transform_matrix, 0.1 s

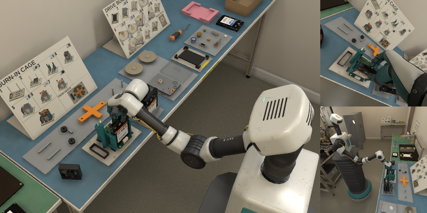R 608 -257 1033, -6 1 -100, 98 -17 -6, 21, tips 15 28 125, 24 64 125, 7 65 125, -10 41 65, -21 39 59. Base. Camera 47 525 2154, 29 -60 -74, -90 -44 1
matrix: 0.172 0.983 -0.057 0.608 0.985 -0.172 0.006 -0.257 -0.004 -0.058 -0.998 1.033; gripper: 0.021; thumb: 0.015 0.028 0.125; index: 0.024 0.064 0.125; middle: 0.007 0.065 0.125; ring: -0.010 0.041 0.065; little: -0.021 0.039 0.059
base: 0.000 0.000 0.000

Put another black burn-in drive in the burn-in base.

matrix: 0.158 0.986 -0.063 0.609 0.987 -0.158 0.005 -0.259 -0.005 -0.063 -0.998 1.074; gripper: 0.024; thumb: 0.015 0.027 0.125; index: 0.024 0.066 0.126; middle: 0.006 0.067 0.126; ring: -0.010 0.040 0.065
